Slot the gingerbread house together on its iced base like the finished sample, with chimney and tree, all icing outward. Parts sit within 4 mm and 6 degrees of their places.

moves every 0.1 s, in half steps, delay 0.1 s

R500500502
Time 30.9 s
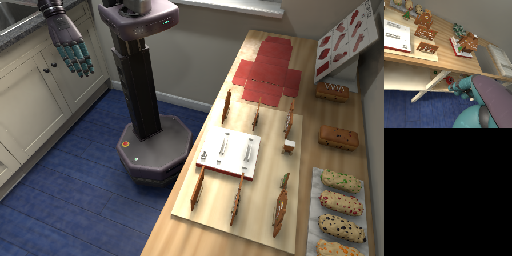C548 R414609417500600500558500419096t515488623i521606624m504606625r487607622l472604602e420503502

hold
Ri501500500r500489501l500498501
Ri502500500m501500500r500458494l502476507
Ri502500500m502500500r502437467l506446496
Rr503451448l507440468
Rl505463455
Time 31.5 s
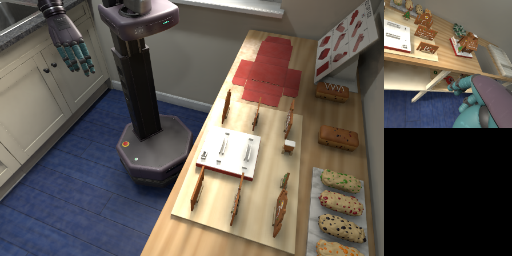C548 R414609417500600500558500419096t515488623i523605624m505606625r488561612l474575609e420503502

Rl501490466
Rl500500486
Rr500500498l500502495
Rr500501496l500501497 B503497500
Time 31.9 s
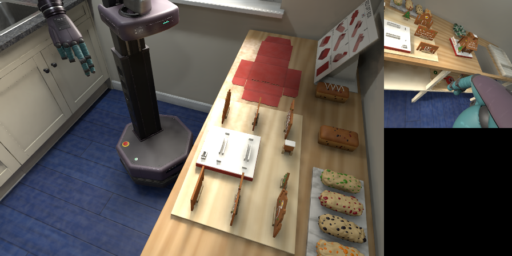C548 R414609417500600500558500419096t515488623i523606624m506606625r490540571l478538563e420503502

B510489500
Rr500500498 B519479500
Rr500500499 B528468500
B536460500
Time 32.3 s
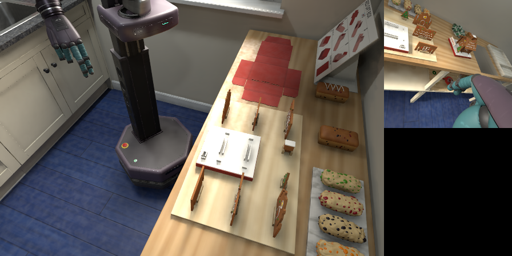C548 R414608413500600500558500419096t515488623i523606624m506606625r490540567l478539560e419503497

B541454499
R499500496 B544452499
B543453500
B541456500
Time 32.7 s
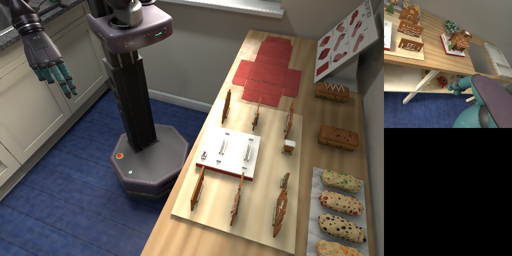C548 R408609389500600500558500419096t515488623i523606624m506606625r490540566l478539560e414503473

B535461500
B528469500
B519479500
B509490500
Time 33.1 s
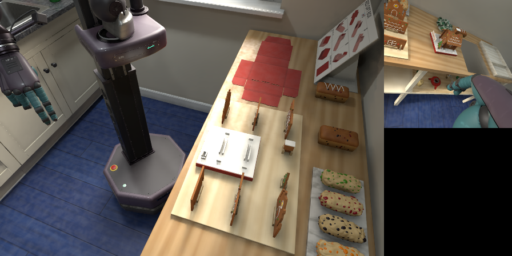C548 R403609366500600500558500419096t515488623i523606624m506606625r490540566l478539560e409503452

hold
hold
hold
hold
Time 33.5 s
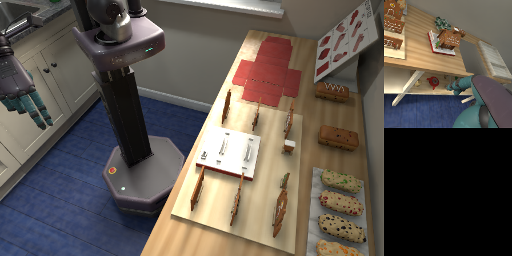C548 R403609364500600500558500419096t515488623i523606624m506606625r490540566l478539560e409503449

hold
hold
hold
hold
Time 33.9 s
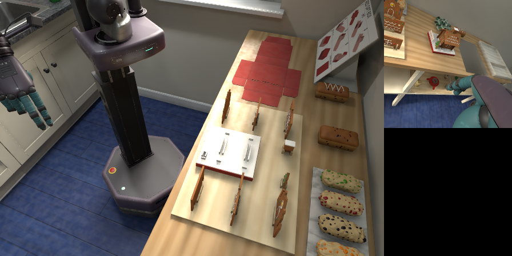C548 R403609364500600500558500419096t515488623i523606624m506606625r490540566l478539560e408503449

R500506502e500506500
R500520502e500520500
R500538502e500538500
R500554502e498550498
R500564500e495556495
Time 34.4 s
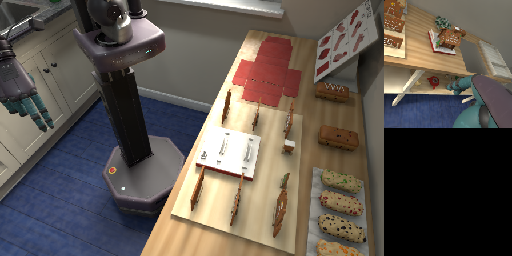C548 R403612364500600500558500419096t515488623i523606624m506606625r490540566l478539560e408505448

R500562500e495556495
R500556500e498554498
R500552502e500552500
R500552502e500552500
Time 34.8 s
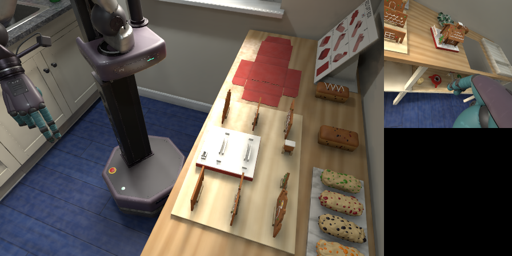C548 R403622364500600500558500419096t515488623i523606624m506606625r490540566l478539560e407515448

R500552502e500552500
R500548502e503552504
R500534502e507548507
hold
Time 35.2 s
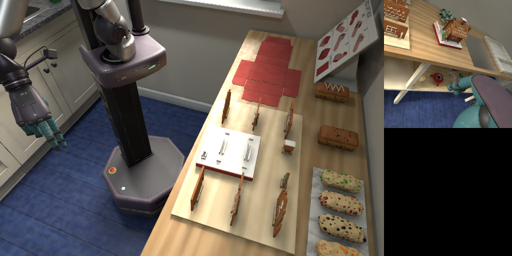C548 R403631364500600500558500419096t515488623i523606624m506606625r490540566l478539560e407524448

hold
R500500500
hold
hold
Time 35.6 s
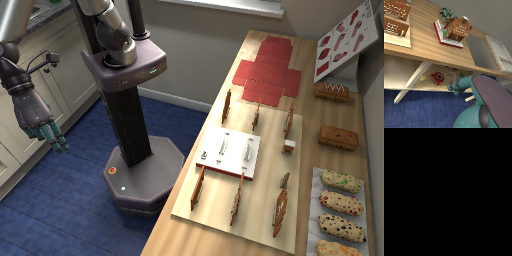C548 R403633364500600500558500419096t515488623i523606624m506606625r490540566l478539560e408527449

hold
R516504501500498500500t500502501i500497501m500498500
R539508501500496500500t500512501i500485501m500488500
R579514497500492500500t500511501
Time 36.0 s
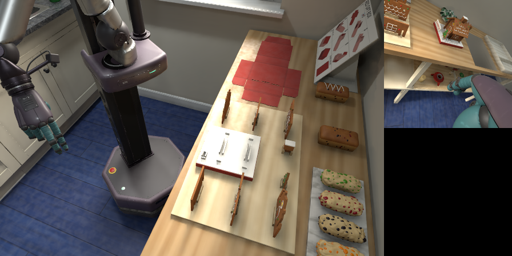C548 R403633364500600500558500419096t515488623i523605625m506606625r490540566l478539560e408527449

R613518495500488498500t500513500i501489500m500488500
R639522494498484498500t500512500i501490500m500488500
R653526493498484498500t500513500i500489500m500488500
R660528494498484498500t500514500i500489500m501488500
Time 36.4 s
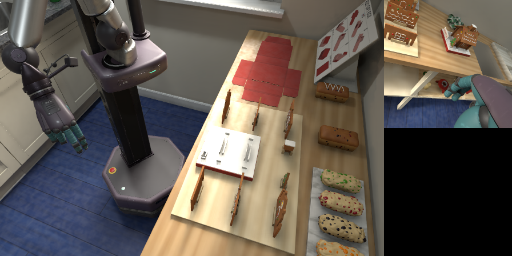C548 R419636363501600500563500423069t515505624i524587626m506590625r490540566l478539560e410527447

R664530493500482498500t500512500i500490500m501488500
R664530495500482498500t500508500i500495500m500495500
R666530495498482498500t500502500i500496500m500495500
R668530494498484498500t500498500m500499500
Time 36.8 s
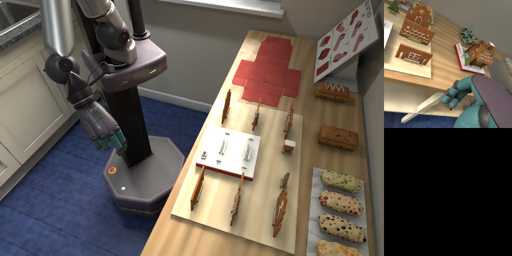C548 R447641361501600500571499430041t515519624i524574626m507575625r490540566l478539560e412529440

R670530492498482498500t500507499i499494499m500494499r500500499l501500499
R670528492498482498500t500502500i500499500m500499500r500499500l501500500
R666528493497482496500t500509499i500496499m500495499r500500499l500500499
R664528493497484496500t500498500i500502500m500501500r499500500l500499500
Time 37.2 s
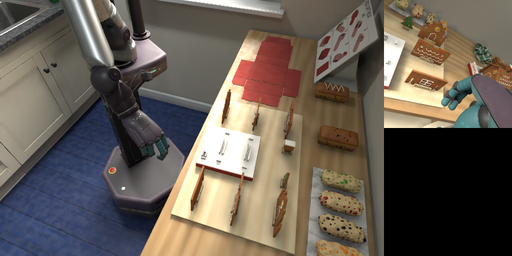C548 R475647360502600499578498437033t515523624i523570625m506571625r490540566l479539560e419532428

R662528494497484496500r500501500l500499500
R664528493498484498500r500500501l500500501
R662528496498482498500l500501500
R660528496498482498500
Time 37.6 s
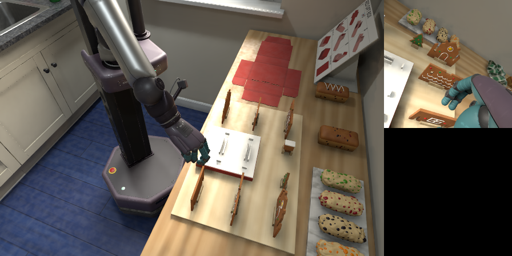C548 R503652358503600499584497445035t515522624i523572625m506572625r490540566l479538560e434538417

R658528494498482498500
R660530494497484496500
R661534492497484496500
R662532494497484496500
